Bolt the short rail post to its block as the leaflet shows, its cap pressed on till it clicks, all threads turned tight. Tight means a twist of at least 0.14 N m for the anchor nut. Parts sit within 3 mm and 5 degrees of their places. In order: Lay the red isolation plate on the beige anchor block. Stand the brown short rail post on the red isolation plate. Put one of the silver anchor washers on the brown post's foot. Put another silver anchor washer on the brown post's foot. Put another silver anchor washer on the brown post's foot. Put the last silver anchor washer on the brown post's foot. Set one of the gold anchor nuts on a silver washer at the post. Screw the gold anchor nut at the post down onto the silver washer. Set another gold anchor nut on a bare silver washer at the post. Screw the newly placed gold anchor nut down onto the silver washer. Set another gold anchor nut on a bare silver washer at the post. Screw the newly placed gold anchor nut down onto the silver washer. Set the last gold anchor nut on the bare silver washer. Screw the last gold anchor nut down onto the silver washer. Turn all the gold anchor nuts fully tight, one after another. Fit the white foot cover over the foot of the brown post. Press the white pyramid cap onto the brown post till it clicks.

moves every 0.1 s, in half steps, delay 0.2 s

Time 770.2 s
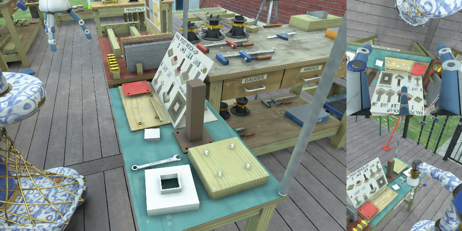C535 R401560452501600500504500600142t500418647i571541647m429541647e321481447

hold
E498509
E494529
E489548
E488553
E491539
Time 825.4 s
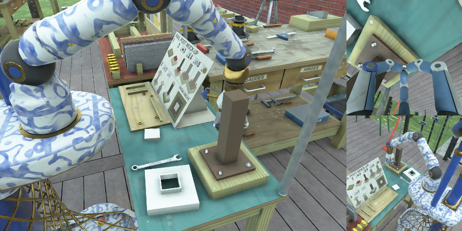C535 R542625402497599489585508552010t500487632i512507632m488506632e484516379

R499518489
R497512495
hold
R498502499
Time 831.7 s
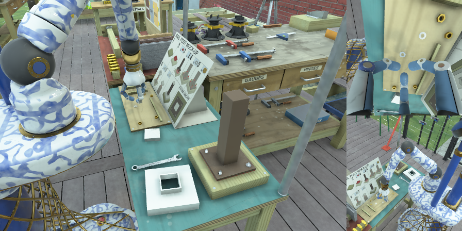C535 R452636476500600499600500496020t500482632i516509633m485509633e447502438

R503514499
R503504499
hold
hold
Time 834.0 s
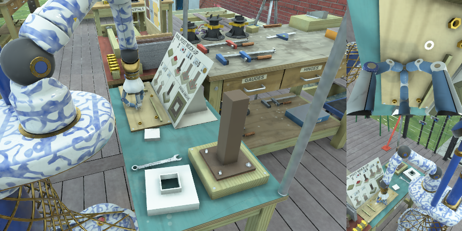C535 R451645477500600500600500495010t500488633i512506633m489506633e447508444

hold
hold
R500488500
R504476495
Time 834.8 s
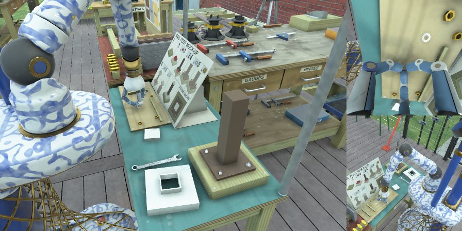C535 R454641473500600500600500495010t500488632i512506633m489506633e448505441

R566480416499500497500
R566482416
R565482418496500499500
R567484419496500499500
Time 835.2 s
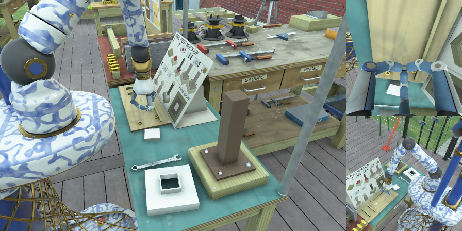C535 R467636456502600499600498495010t500488632i512506633m489506633e454499429

R568484417
R566484416e532490428
R567484419497498497500e528492429
R567486419e523494430
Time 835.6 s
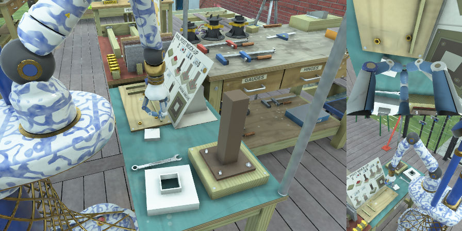C535 R481633439502600498600498495010t500488632i512506633m489506633e461496416

R567486419
R568484417498500499500
R567484419497500497500
R565486418
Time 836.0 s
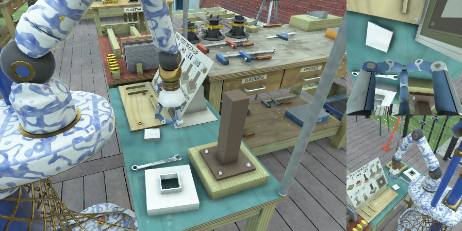C535 R496630421503600497600497496010t500488632i512506633m489506633e467494400

R567486419
R567486419498500499500
R564486422496500499500
R556488434497500497500
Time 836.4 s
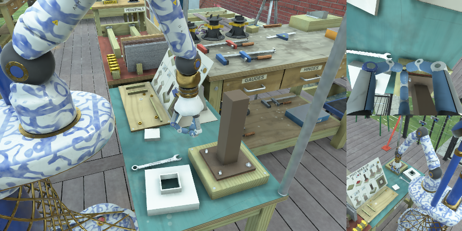C535 R510627403504600495600495496010t500488632i512506633m489506633e469495386

R540502456
R525516477
R511520491
R505514497
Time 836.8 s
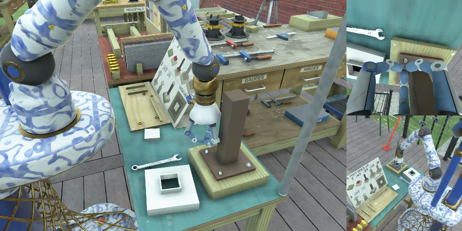C535 R520626391505600494600495497010t500488632i512506633m489506633e471497377

hold
hold
hold
hold
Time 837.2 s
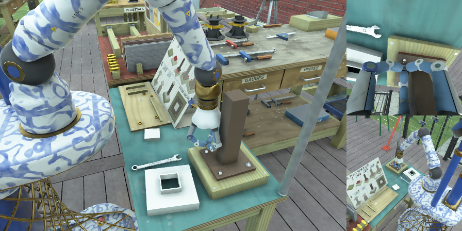C535 R521628390506600493600494497010t500488632i512506633m489506633e474500377

hold
R500502500
R502506501
R502510501
R499512502
R499512502
R500512500
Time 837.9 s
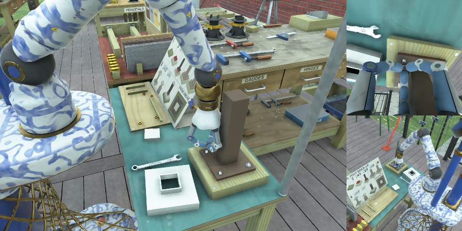C535 R521629390506600493600494497010t500488632i512506633m489506633e474501377

R500512500
R500510500
R499510502
R500512500
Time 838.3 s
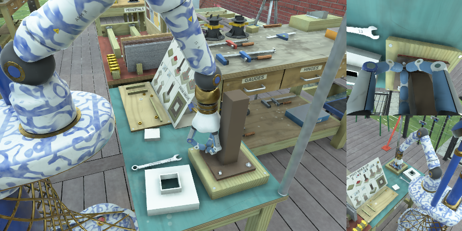C535 R521632390506600493600494497010t500488632i512506633m489506633e476502378

R500512500
R500510500e506508494
R500506500e504506493
hold
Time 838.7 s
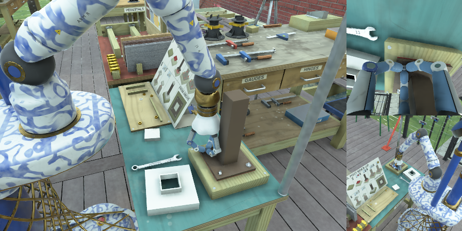C535 R521635391506600493600494497010t500488632i512507633m489506633e477504378

R500500500
hold
hold
Rt500502499m505497496
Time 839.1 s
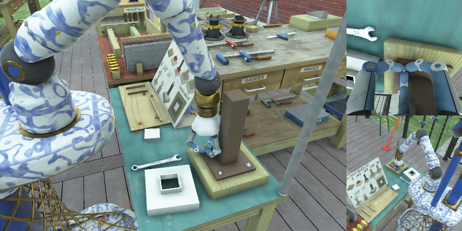C535 R521635391506600493600494497010t500488632i512507632m489506633e477504377

hold
hold
Ri497499498m503498497
Rt500501500i499500500m501500500
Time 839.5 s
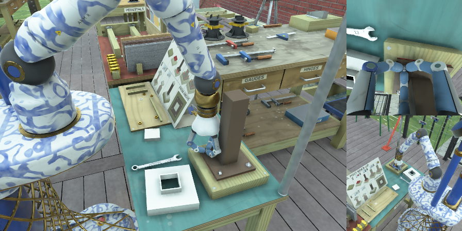C535 R521635391506600493600494497010t500487632i512506632m489506633e477504377

Rt500499500i501500500m499500500
Rt500498500i502501500m498501500
Rt500497500i503501500
Rt500496500i503502500m497502500
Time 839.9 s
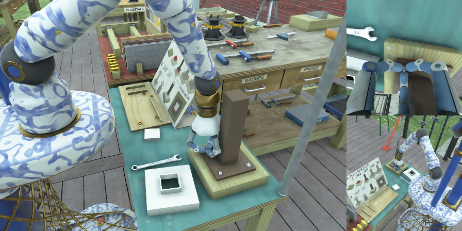C535 R521635391506600493600494497010t500487632i512507632m488506633e477504377

Rt500496500i503502500m497502500
hold
R500496500t500498500
R500488500
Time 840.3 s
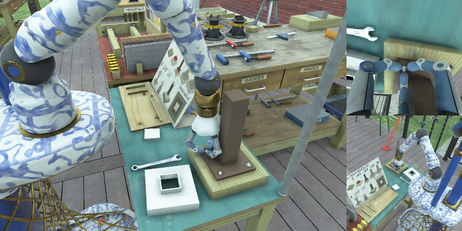C535 R521635391506600493600494497018t500483632i515508632m485508633e477504377

R497480501
R492474506500498500500t500500501
R484474516500494500500
R472482533499486502500
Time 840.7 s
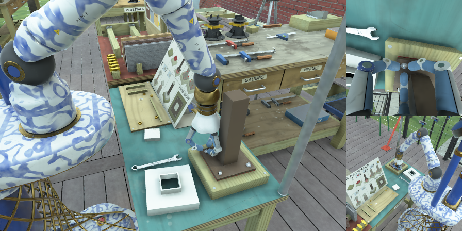C535 R521632391506600493600494497020t500482632i516509632m484509633e476503377

R457494553499478502500
R446500575501470504500
R438502587501464504500
R438502591501460504500
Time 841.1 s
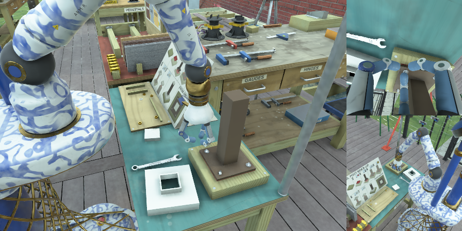C535 R514629399506600494599495509020t500482633i516509632m484509633e473499381

R438502591499458504500
R439504594501458504500
R439506594501458504500e497506547
R439506594501458504500e498510546
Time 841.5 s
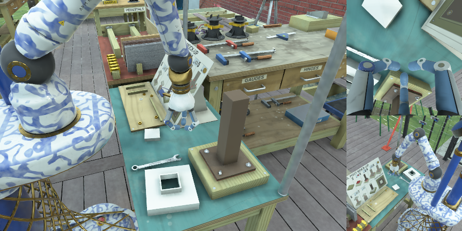C535 R501630419505600495593498538020t500482633i516509632m484509633e471497392

R439506594501458504500
R439506596501458504500
R439506594501456503500
R439508594503456503500
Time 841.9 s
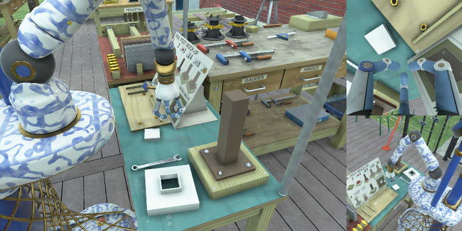C535 R488631439503600496577500564020t500482633i516509632m484509633e469498403

R439506594503458503500
R442506592501458503500
R441506596501458503500e498532550
R441506596503458503500
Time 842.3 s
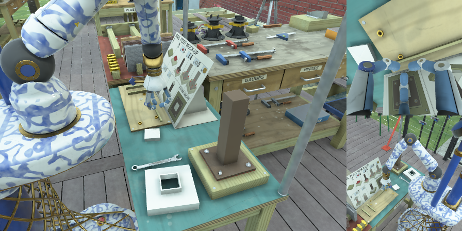C535 R474633462502600498550501587020t500482633i516509632m484509633e467503418

R442506592503458503500
R441506590503458503500
R446508585501462503500
R458510568502470501500
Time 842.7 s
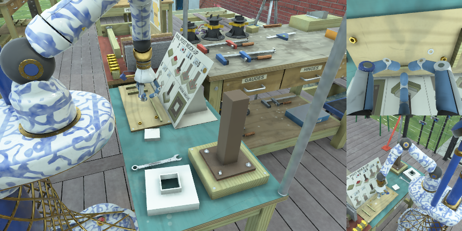C535 R461634482500600499521501598020t500482633i516509632m484509633e466511429

R470514547502480501500
R484520522502488501500
R496520505
R501512498
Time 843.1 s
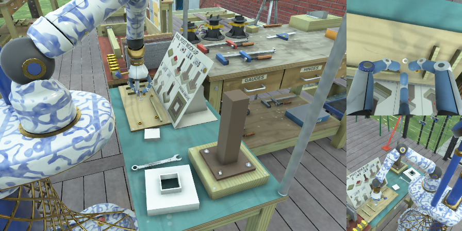C535 R455638493500600499504501600020t500482633i516509632m484509633e463518437

hold
hold
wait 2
R504514501500502500500
R506530502
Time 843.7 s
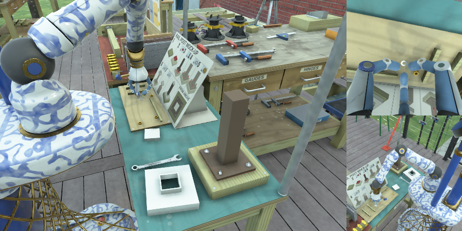C535 R455639493500600500504500600020t500482633i516509632m484509633e464518437

R505530504
R502520501
R501510498
hold
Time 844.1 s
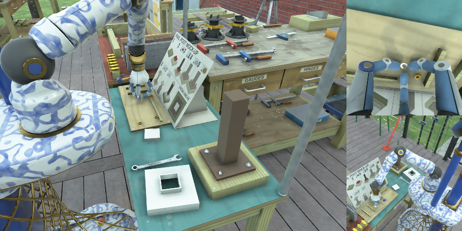C535 R456644493500600500505500600020t500482633i516509632m484509633e464522439

R500500500
hold
Rt500503500i498499500m502499500
Rt500505500i496498500m504498500
R500502500t500505500m504498500
Rt500504500i496498500m504498500
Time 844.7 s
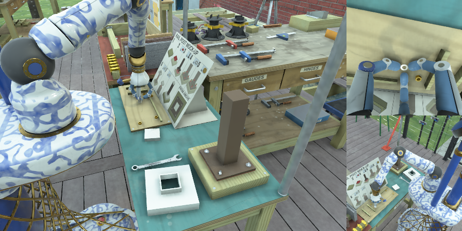C535 R456645493500600500505500600019t500483633i516509632m485509632e464523439

Rt500504500i496498500m504498500
Rt500504500i496498500m504498500
Rt500501499i498499499m502499499
R500502500t500503497i495497496m505497496
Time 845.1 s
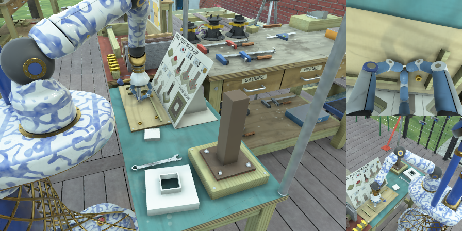C535 R456645493500600500505500600010t500488633i512507633m489506633e464523439

hold
hold
R500488500m504498497
R502476494
R510466470503502499500
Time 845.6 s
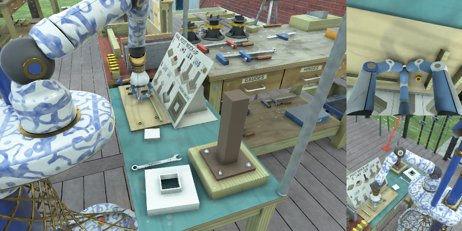C535 R456645493500600500505500600010t500488633i512507633m489506633e464523439

R520464441
R530468417503502499500
R537476407501502498500
R541484402
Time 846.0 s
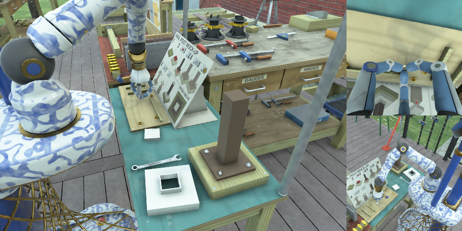C535 R459638485501600501506499600010t500488633i512507633m489506633e464515434

R543488401500504500500e518464432
R543490401e516468432
R543490401501502498500e512470432
R543490401501502498500e509472434
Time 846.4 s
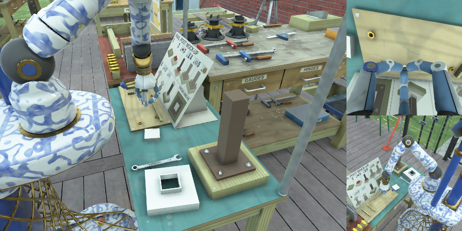C535 R467635464502600502508497600010t500488633i512507633m489506633e467505421

R543490403500504500500
R543492403500504500500
R545492401501504498500
R543492401
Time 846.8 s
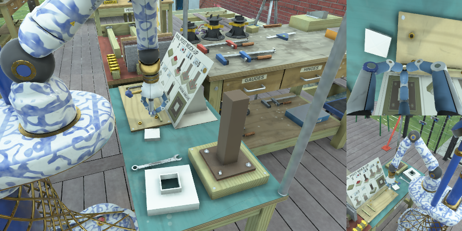C535 R478633441503600503510496599010t500488633i512507633m489506633e469497403

R545492401501502498500
R545492403503502499500
R545490403503504499500
R543492403
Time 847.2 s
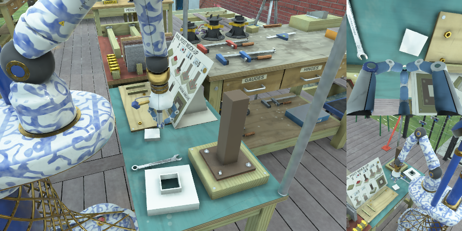C535 R487631420504600505512495599010t500488633i512507633m489506633e470495386

R545492403501502498500
R545492403501502498500e485508405
R545490401501504498500e482512403
R545490401501504498500
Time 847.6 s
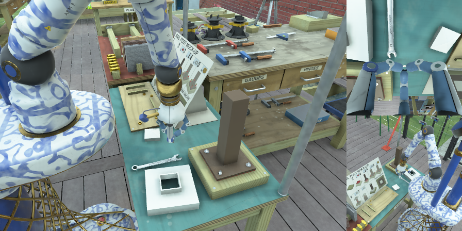C535 R496629399505600506514494599010t500488633i512507633m489506633e468495366

R547492402
R549492404501502498500
R552492408503502499500
R561490413501500496500
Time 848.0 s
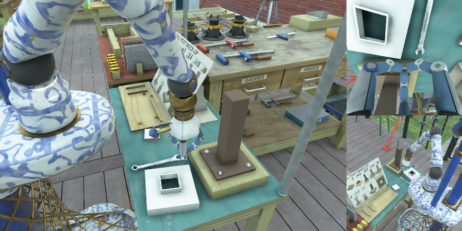C535 R504628380505600506515493599010t500488633i512507633m489506633e464498352

R571490427499494497500
R579490465497486497500
R579494503496480499500
R554506520496484499500
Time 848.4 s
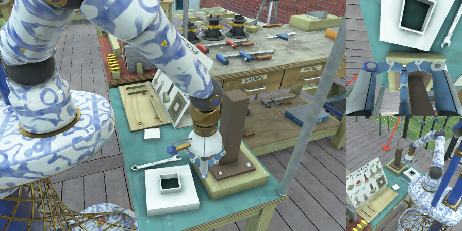C535 R518626363506600507513492599010t500488633i512507633m489506633e461504338

R527518520e525524508
R510518514499498497500
R504512508
R501506504
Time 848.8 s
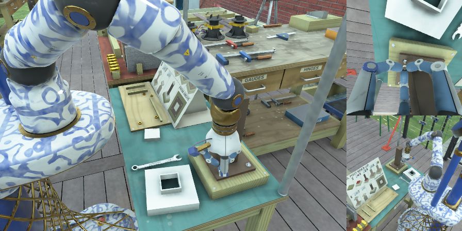C535 R528628366506600506504494600010t500488633i512507633m489506633e468512339

hold
R500500500
hold
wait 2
R500502500
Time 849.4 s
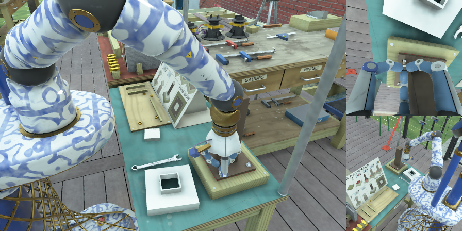C535 R528629367506600506504494600010t500488633i512507633m489506633e468512340

R500508500
R500510500
R500510500
R500510500
R502512501
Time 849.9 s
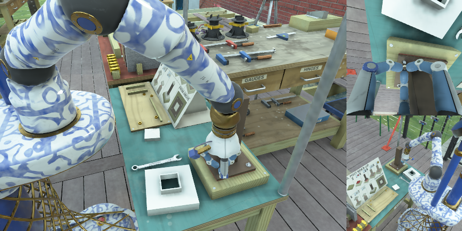C535 R528630367506600506504494600010t500488633i512507633m489506633e469513340

R502512501
R500510500
R498510499
R498512499
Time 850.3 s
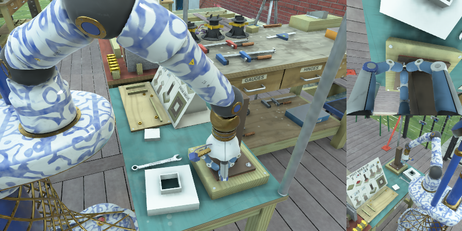C535 R528633367506600506504494600010t500488633i512507633m489506633e470515340

R500512500
R500510500
hold
R500500500t500502499m505498497
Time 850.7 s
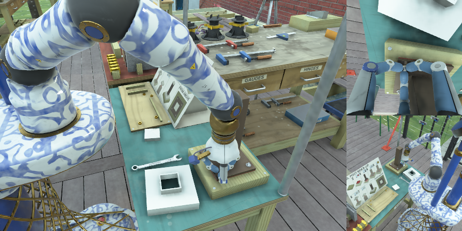C535 R528635367506600506504494600009t500488632i511507633m489506632e471516340

hold
hold
hold
hold
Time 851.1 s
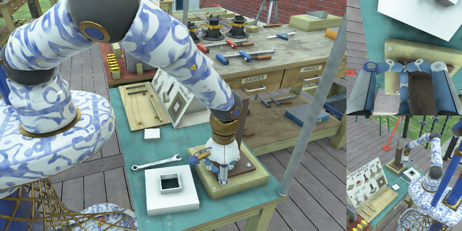C535 R528635367506600506504494600010t500488632i511507633m489506632e471516340

hold
Ri496498497m504499497
Rt500501500i499499499m502499499
Rt500499500i501500500m499500500
Rt500498500i501501500m499501500
Rt500497500i502501500m498501500
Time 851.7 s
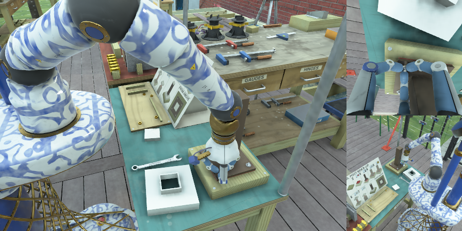C535 R528635367506600506504494600010t500488632i512507633m489506632e471516340

Rt500497500i503502500m497502500
Rt500496500i503502500m497502500
Rt500496500
hold
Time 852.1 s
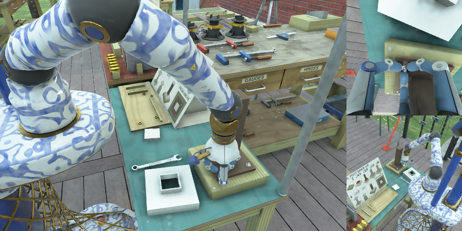C535 R528635367506600506504494600016t500485632i514508632m486508632e471516340

Rt500498501
R500498500
R500490500
R498480499
R492472493502510501500
